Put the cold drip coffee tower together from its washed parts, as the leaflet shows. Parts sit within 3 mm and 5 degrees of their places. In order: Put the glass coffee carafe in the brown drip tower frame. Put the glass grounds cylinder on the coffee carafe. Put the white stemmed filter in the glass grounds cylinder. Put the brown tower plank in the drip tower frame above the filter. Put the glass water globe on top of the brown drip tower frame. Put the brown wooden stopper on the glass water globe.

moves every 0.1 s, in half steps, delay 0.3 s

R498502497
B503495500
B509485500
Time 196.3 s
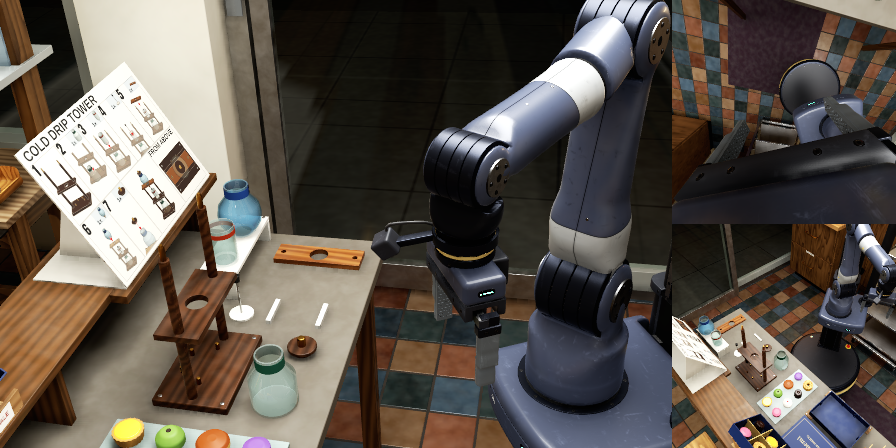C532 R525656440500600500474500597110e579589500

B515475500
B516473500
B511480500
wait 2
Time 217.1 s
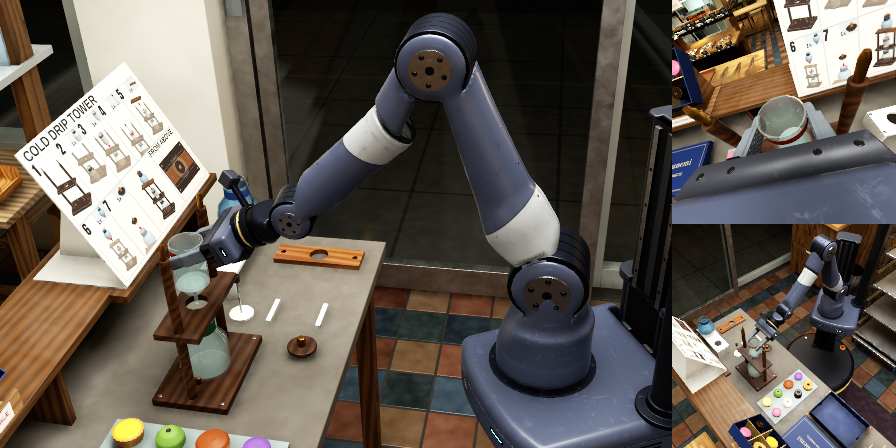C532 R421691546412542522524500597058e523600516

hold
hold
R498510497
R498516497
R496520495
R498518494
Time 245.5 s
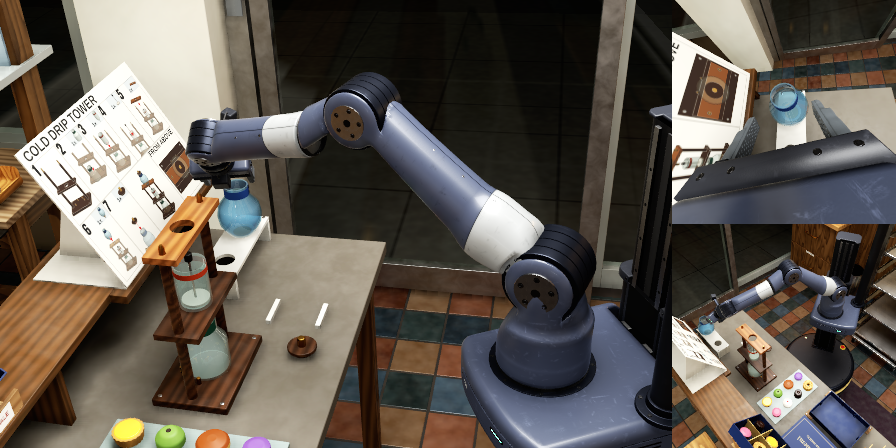C532 R433702630500569572600499501078e501630543

hold
hold
hold
hold
R499516516
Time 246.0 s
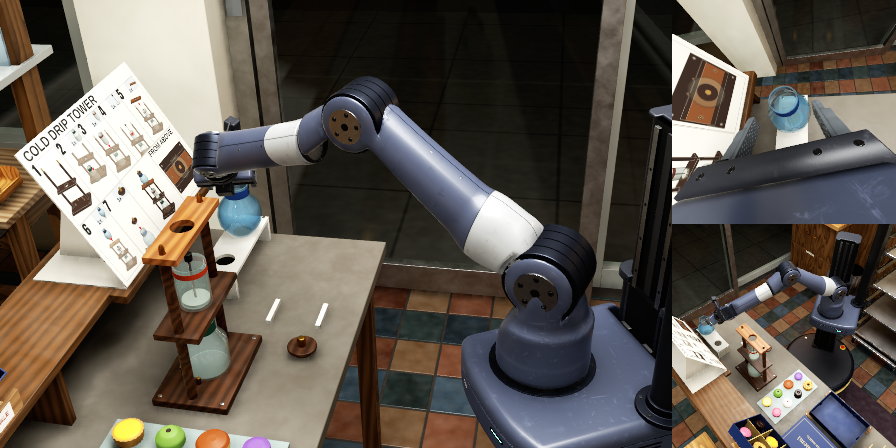C532 R433704631499567574600500502078e500631544

R501532534
R501544542
R499540538
R497534530
R498524521
R501514512
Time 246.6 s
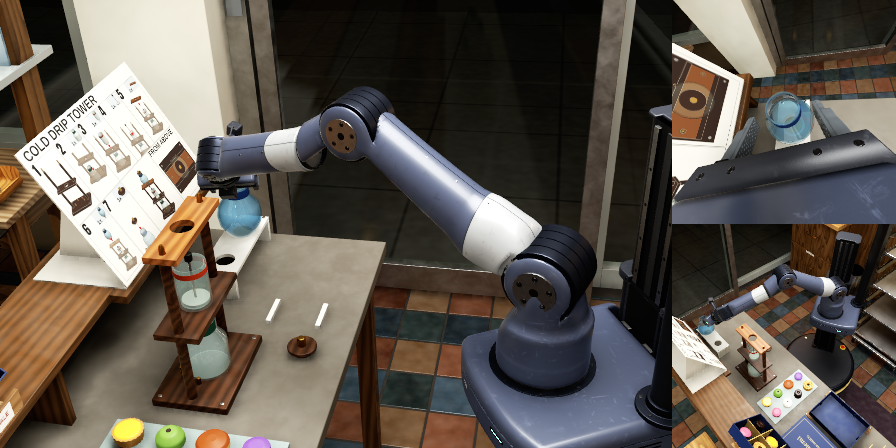C532 R433711640499567574600500501078e498639550

hold
hold
R499500496502500499460
R499502496502500499460
R499502496500500500460
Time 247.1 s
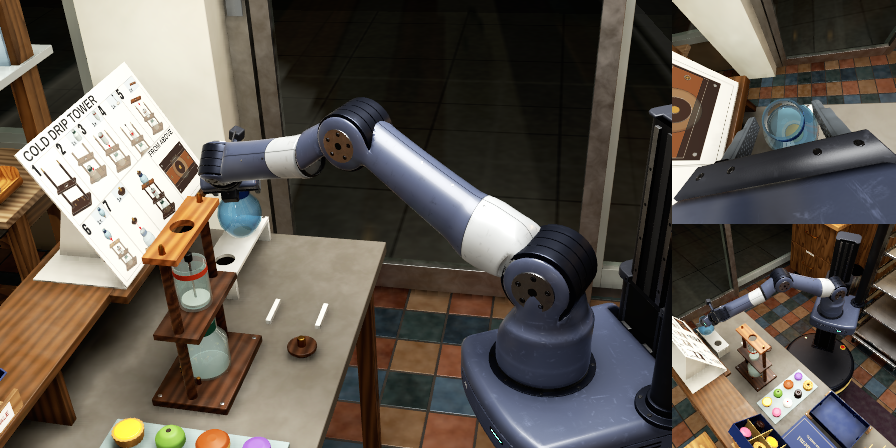C532 R433714643499567574600500502078e498642552

R499502496500500500460
R500500497500500500460
R500502497500500500460
R500502497500500500490
R499502496500500500490
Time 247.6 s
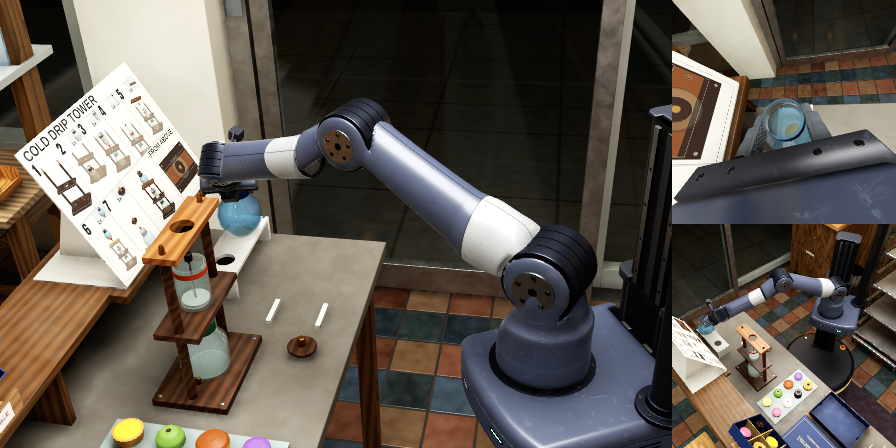C532 R433714643499567574600500502050e498643552

R499502496500500500490
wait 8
R501482494
R504460495
R502444496
R499446496
R498454497
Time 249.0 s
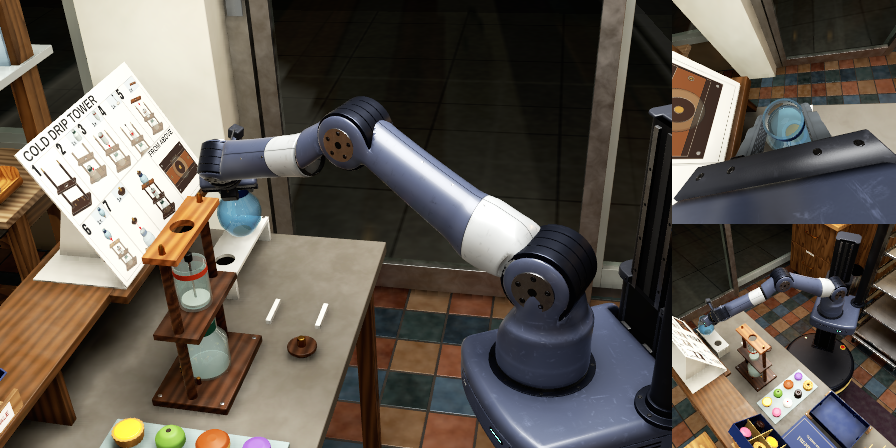C532 R433710643499567574600500502050e499640551

R499470496
R500482497
R500492497
hold
hold
